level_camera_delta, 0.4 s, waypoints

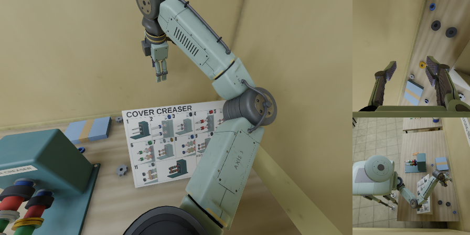R -81 174 522, -12 87 49, 42 49 -77, 71. Base. Head -12 40. Camera 505, 0 64 76, 100 0 0

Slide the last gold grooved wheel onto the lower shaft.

R415619514472491494500 B500500500
